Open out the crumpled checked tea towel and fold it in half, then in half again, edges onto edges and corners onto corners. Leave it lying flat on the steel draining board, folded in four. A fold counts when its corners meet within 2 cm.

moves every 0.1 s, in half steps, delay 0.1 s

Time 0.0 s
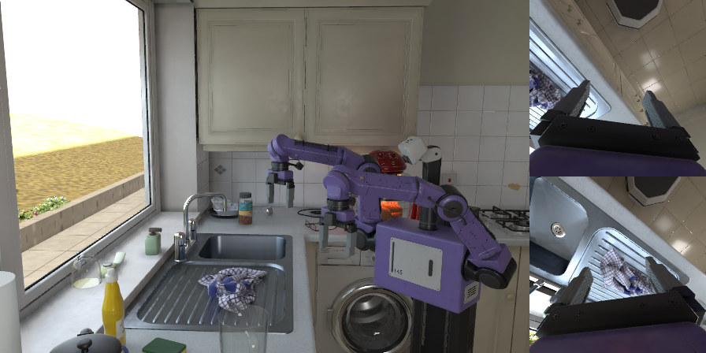C509 R516591653500600500566500425094e597557655 L556609574500600500566500425094e639571573

hold
R500496500 L500496500
R500486500e500488500 L500488500e500488500
R500472500e500472500 L500474500e500472500
R500458500e500456500 L500456500e500456500
R502444500e500446502 L502442500e500448500
R502434500e498444504 L502432500e498446502
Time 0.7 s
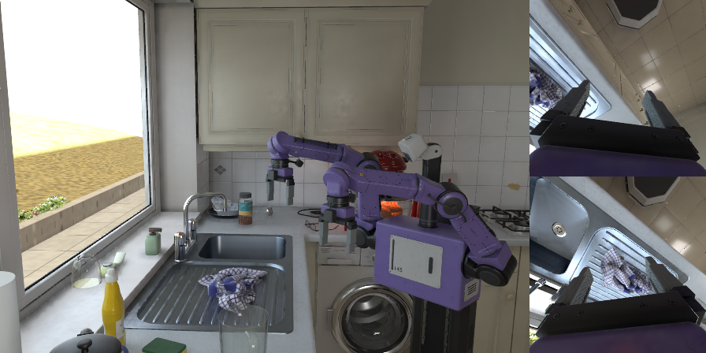C509 R515587653500600500566500425094e597553655 L556605574500600500566500425094e639567573

R502434500e498444504 L500434500e498446502
R500438500e498444502 L500438500e498446502
R500442500e498444500 L500444500e498446500
R500442500e500444500 L500444500e500446500
R500446500e500444500 L500446500e500444498
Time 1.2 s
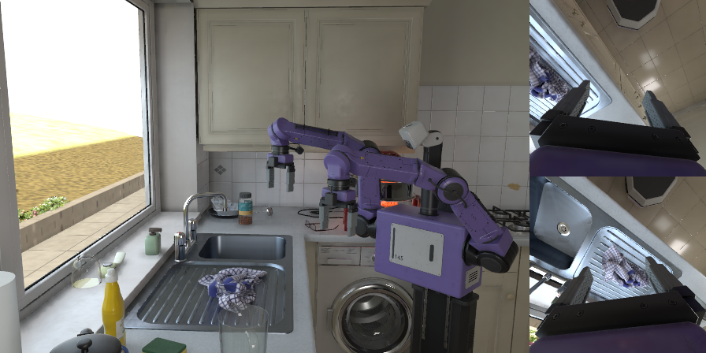C509 R516575653500600500566500425094e596542655 L556593574500600500566500425094e638557573

R500446500e500444500 L500446500e500442500
R500444500e500444500 L500444500e500442500
R500444500e500444500 L500444500e500442500
R500444500e500444500 L500444500e500442500
R500444500e500444500 L500444500e500442500
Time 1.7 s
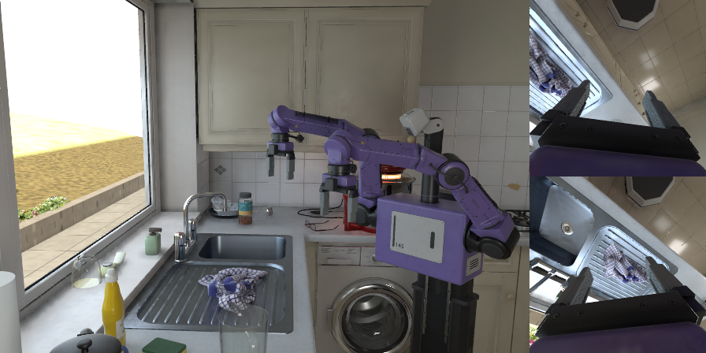C509 R516564653500600500566500425094e596531655 L556582574500600500566500425094e638545573

R500444500e500444500 L500444500e500442500
R500446500e502444498 L500446500e502442498
R502456500e504444494 L500456500e504440498
R502468500e504458494 L502470500e504456498
hold
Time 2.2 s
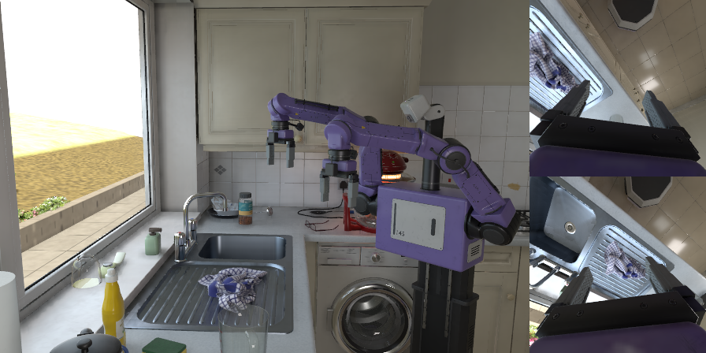C509 R516553653500600500566500425094e597520655 L556571574500600500566500425094e638534573

hold
L500496500
hold
hold
R500500500
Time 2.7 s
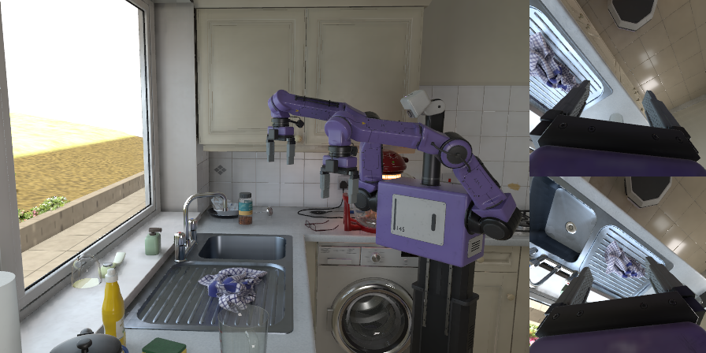C509 R516551653500600500566500425094e597517654 L556569574500600500566500425094e639531573

hold
hold
R496506496504502498500
R490518486508506496500e486502496 L500500500
R482534474516512494500e474506492
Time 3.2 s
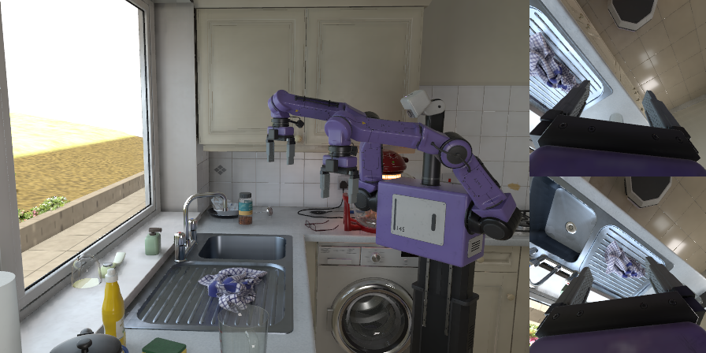C509 R515551653501600501566500425094e597517654 L556569574500600500566500425094e639531573

R472554462522518494500e462508488
R464572448530524494500e450514480
R457590434536528498500e438520476
R453606422540532502500e428528473
R451622410542534508500e418536471
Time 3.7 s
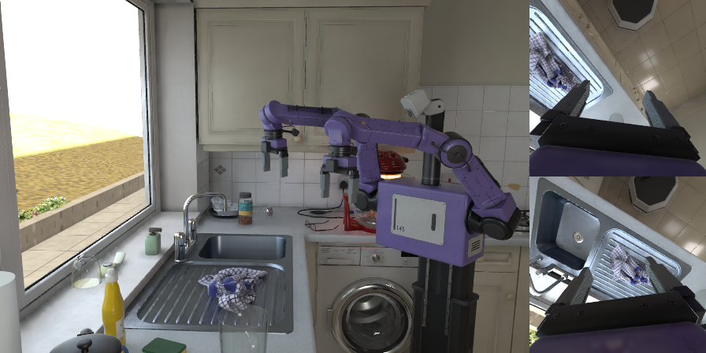C509 R510562645506598516556510418094e589519651 L556569574500600500566500425094e639530573

R453636398540534518500e412546469
R455646386534534526500e408554469
R461654374524536534500e406564471
R467656364512538542500e406572473
R475656356498542546500e408580477
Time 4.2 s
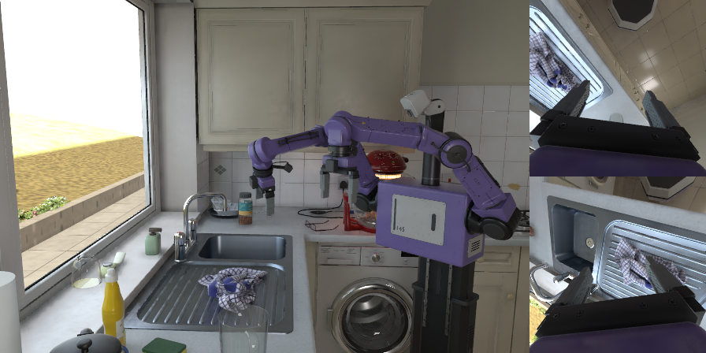C509 R500589625503591541533538414094e571528645 L556569574500600500566500425094e639531573

R481650350484546548500e412586483
R485640350470552548500e416590489
R487624354458560546500e420592495
R483608362450568542500e428594503
R477590374442576536500e434594509
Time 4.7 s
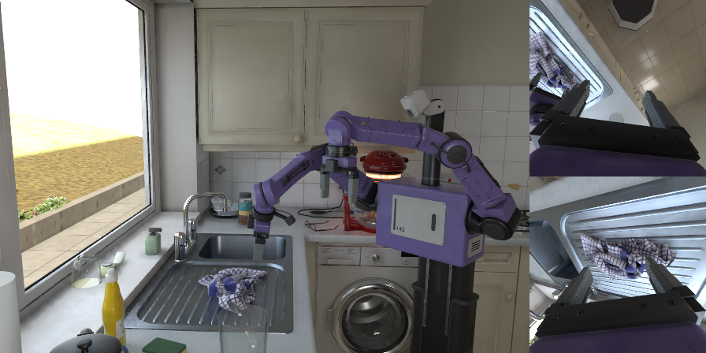C509 R496621594486593534486532406094e550550641 L556569574500600500566500425094e639531573

R469574390440582530500e444592512
R461560410438584524500e448586518
R451546428442584520500e458580522
R446536448446582516500e464570522
R444528464450576512500e468562522
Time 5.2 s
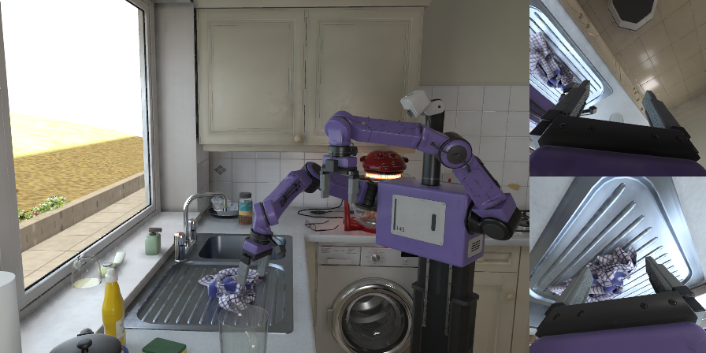C509 R490634576479597509438494422094e542564642 L556569574500600500566500425094e639531573

R446524478456566508500e474552526
R452518488464556506500e480542522
R460514496474544504500e486534518
R472508500482530502500e490522512
R482504500e496512508
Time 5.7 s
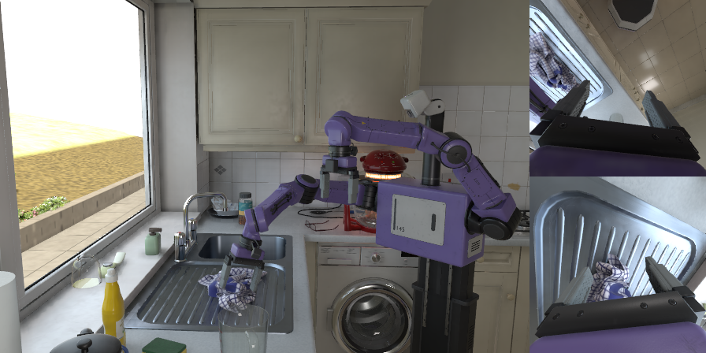C509 R480639571474596493412473461094e537575646 L556569574500600500566500425094e639531573

Re498506504
hold
hold
hold
R506514498500502496478 L500522482496508508492
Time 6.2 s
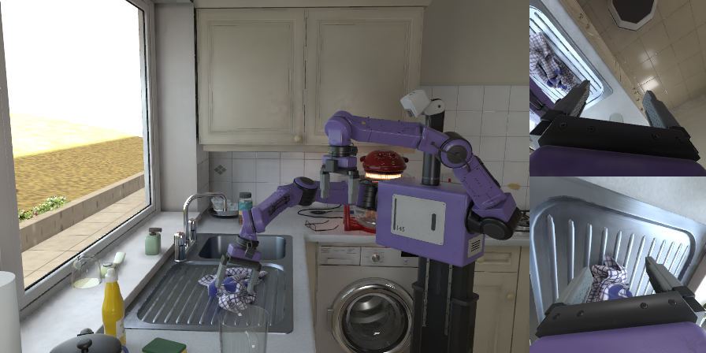C509 R478639571472596491410471469094e537576647 L556569574500600500566500425094e639530573

R510530496502502492460 L498542466492516518485
R512542494504502488470 L498560450488522526500
R512546492504500488494 L498566442488526530491
R510558494504500490500 L497572436486528532500
R506566496 L495578434484530534491
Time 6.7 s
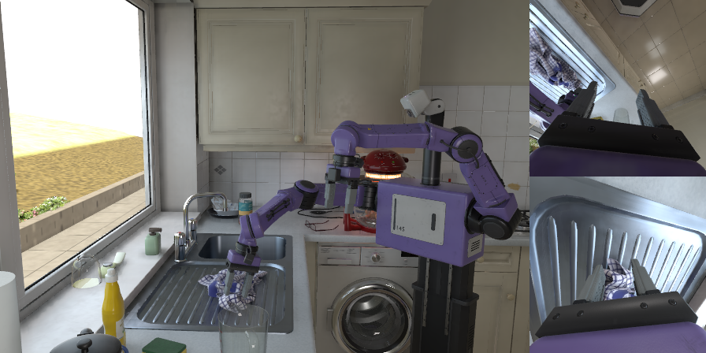C509 R479646570478597493408477469048e538581642 L556578566486599495557504418070e648525568

R502568500 L495580436484530534500
R500558500500500500470 L496578438484530534492
R500538500 L498576438486530532500e542500446
R500522498500500500481 L498574438486530532492e536506444
L498574438486528532500e530512444
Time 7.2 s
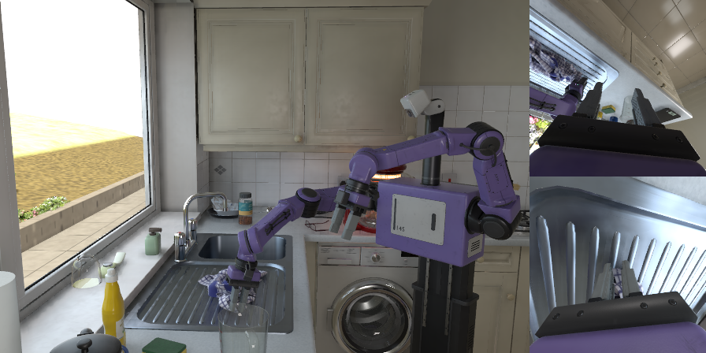C509 R480657570480598493407479469018e539586640 L555593555465593491540506408053e656523560

R500502498 L498574438486528532492
R502500500 L496576440486528532500
L496576440486528532493
L498572444486526530500
L498564448488524528500
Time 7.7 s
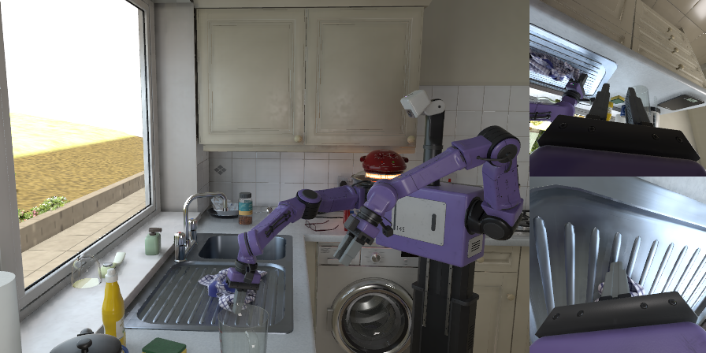C509 R480658570480598493407479469000e539587640 L554608542444583492520504402030e660526549

L500546464492518520500
R500500502
hold
hold
hold
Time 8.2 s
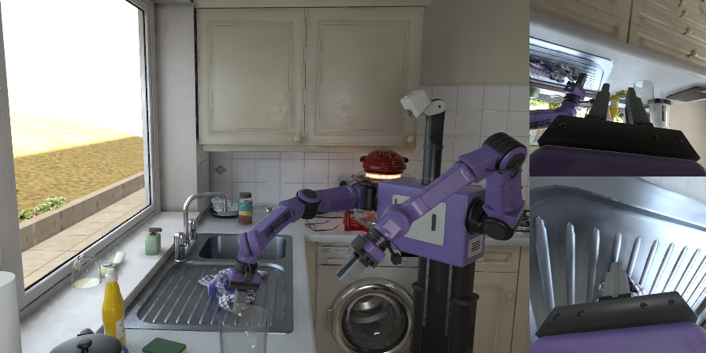C509 R480658570480598493407479469000e539587640 L553616536433574495508500400030e660530543

hold
R500480498500498500518
R498464496500496500500
R496462498502484502500
R496472500504472504500
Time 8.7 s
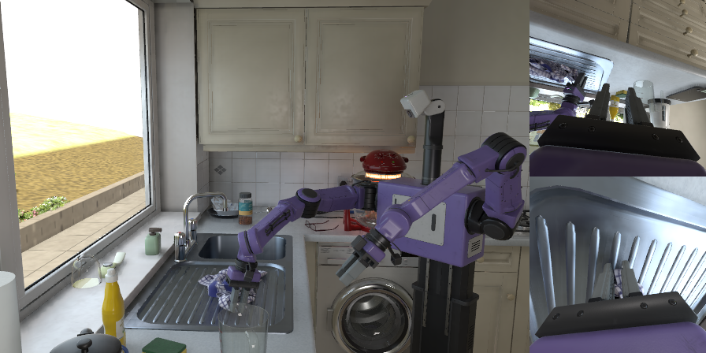C509 R480655570480598493407479468018e539585640 L553616535433574495508500400030e660530543

R496482502506462504500e494502512
R494486502506458504500e494504512
R494488504506456504500
R494490504506456504500
R494488504506456504500
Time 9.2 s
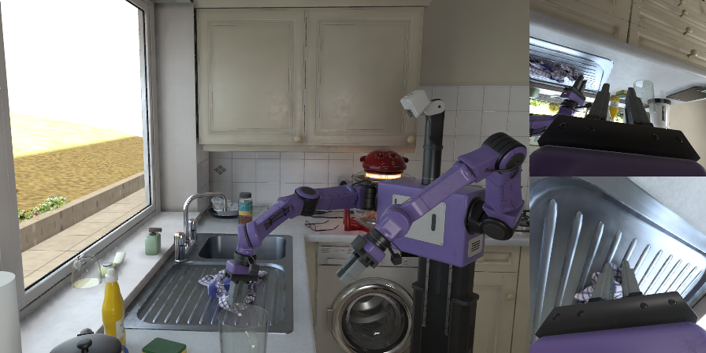C509 R479651570480598491418478447018e538584642 L553616536433574495508500400030e660530543

R494488502506456504500
R494488502506456504500
R494488502506456504500
R494488502506456504500
R494490502506458504500
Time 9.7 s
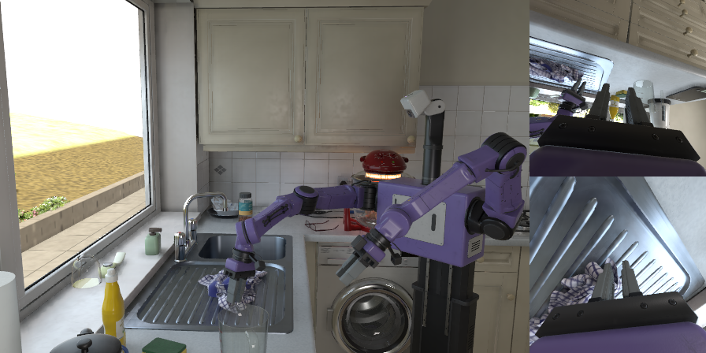C509 R477649570480597489439479424018e538584643 L553616536433574495508500400030e660530543

R496492502504468504500
R498496502502482502500
hold
hold
hold
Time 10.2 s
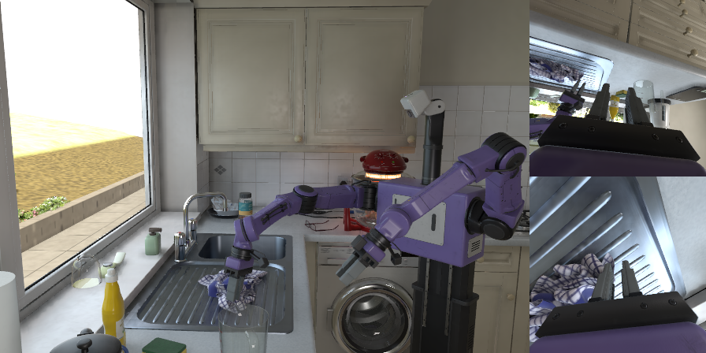C509 R477647571481597488456480413018e537583644 L553616536433574495508500400030e660530543

hold
R500502498508488506500
R500506494514476512503
R500508492520468518500
R500510490522464520503
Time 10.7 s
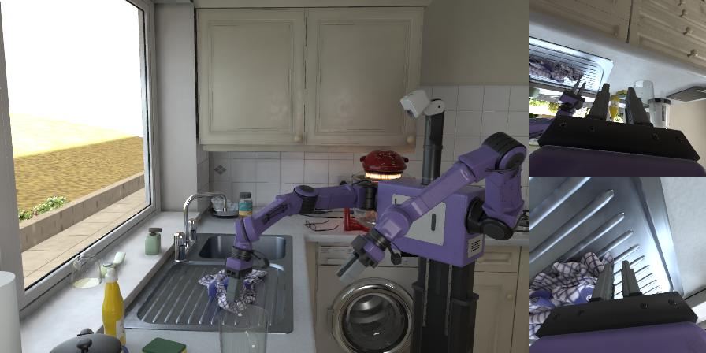C509 R476648570478597491463483409021e538584642 L553616536433574495508500400030e660530543

R500510490522462522500
R500510490522462522500e506506484
R498510492522462522500e504508488
R498512492522464520500
R500522496516474516500
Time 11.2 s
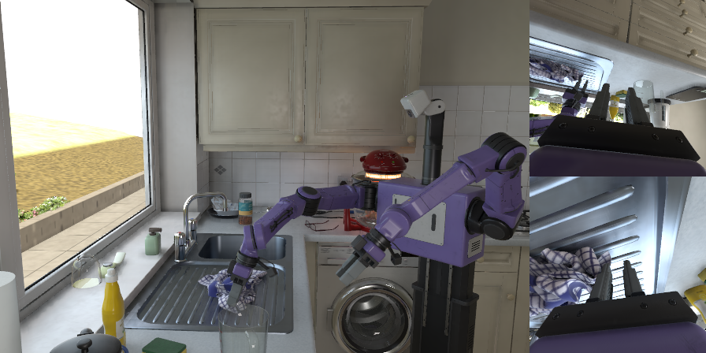C509 R476650569467594498487493401022e539584640 L553616536433574495508500400030e660530543

R500532500
R500532508504494504500
R500524516
R498520518
R500520514
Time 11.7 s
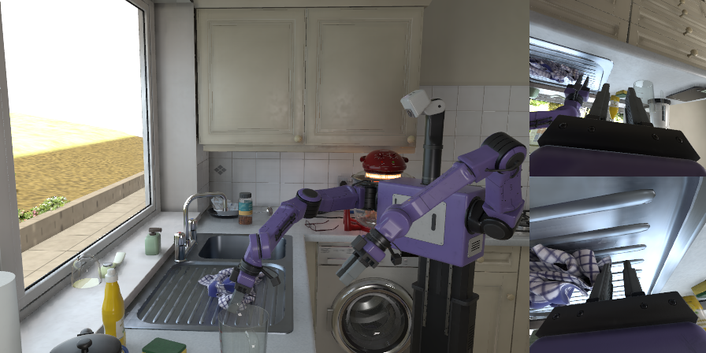C509 R476655569461592500499500400022e539586640 L553616536433574495508500400030e660530543

hold
hold
hold
hold
hold
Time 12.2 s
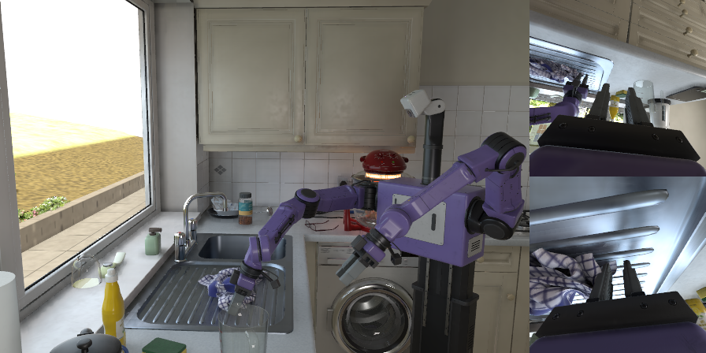C509 R476657571461592500499500400022e539586641 L553616536433574495508500400030e660530543

R500502500
R500504500
hold
hold
R502502500500500500493
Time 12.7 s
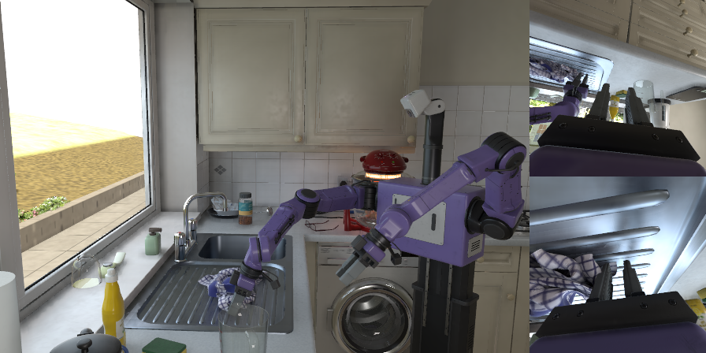C509 R476658571461592500499500400022e539587641 L553616536433574495508500400030e660530543

hold
R504502500500500500493
hold
R502502500500500500495
R500502502
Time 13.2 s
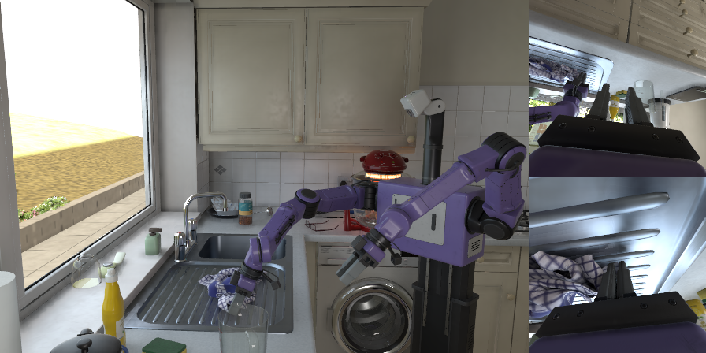C509 R477658571461592500499500400000e539586641 L553616536433574495508500400030e660530543

R498504502
R496504500
hold
R498506500
hold
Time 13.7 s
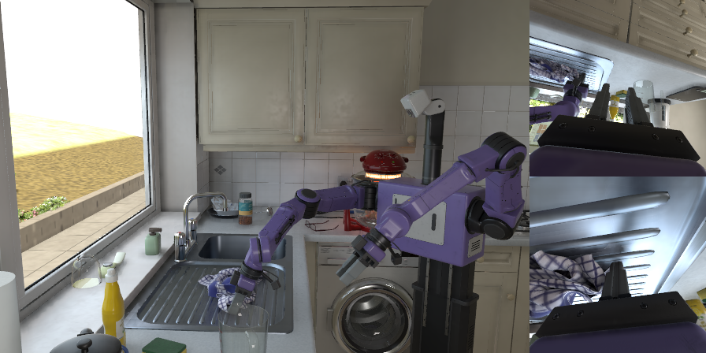C509 R476658571461592500499500400000e539587641 L553616536433574495508500400030e660530543

hold
hold
R502498498
R506490496
R520484492498502496500
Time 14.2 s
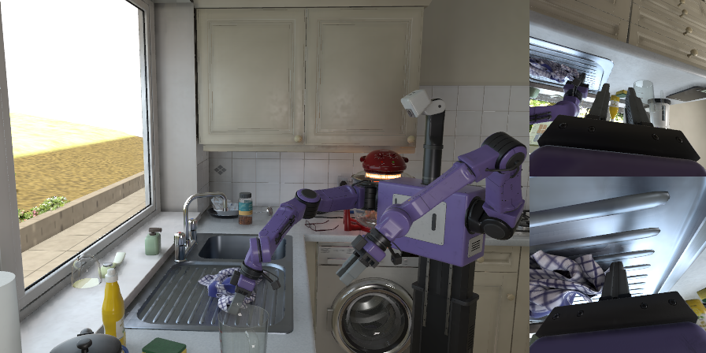C509 R476658571461592500499500400000e539587641 L553616536433574495508500400030e660530543

R536478488496504492500
R552476484494506486500
R558480484494506484500
R544486488
R526492492
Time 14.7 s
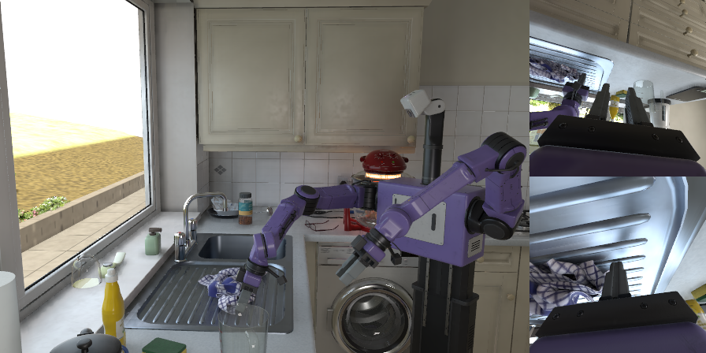C509 R483655568466594499496497400000e538583642 L553616536433574495508500400030e660530543

hold
hold
hold
R500500500
R498500500498502498511
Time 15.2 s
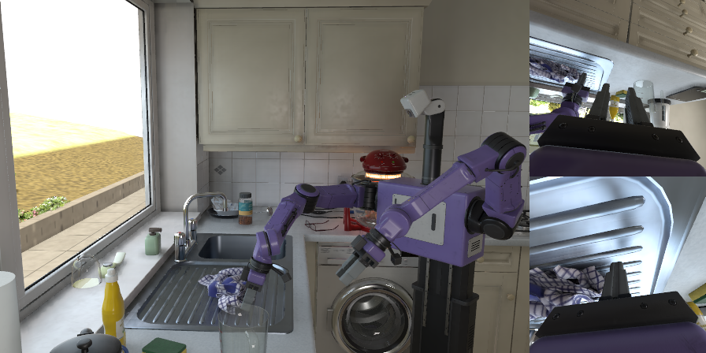C509 R487654567469595498495496400000e538582643 L553616536433574495508500400030e660530543

R494496502494514498500
R490490502488528496516e498500504
R486484504484540496500e496502506
R486482502482546494512
R484482502480548494500
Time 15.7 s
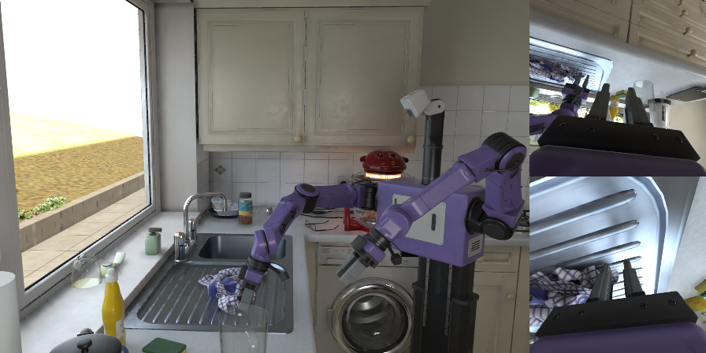C509 R485653568470595497483492402023e538582643 L553616536433574495508500400030e660530543

R484484504480548496500
R484486504482546494500
R484488506482546494500
R484490506484548492500
R484492508484548492500
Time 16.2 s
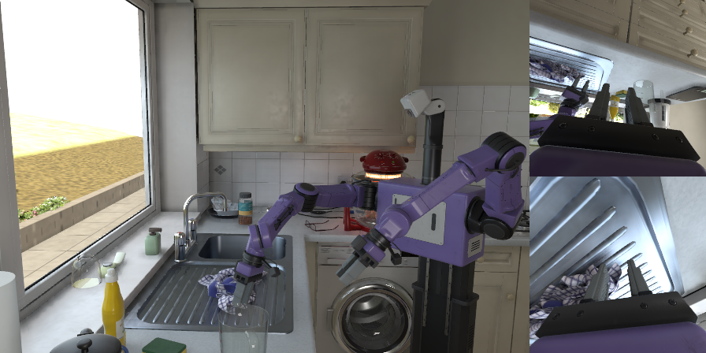C509 R482650568472596494452481414035e538581644 L553616536433574495508500400030e660530543

R484494508484548492500
R482494508484548492500
R482494508484548492500
R482494508484546492500e498508504
R484494508482546492500
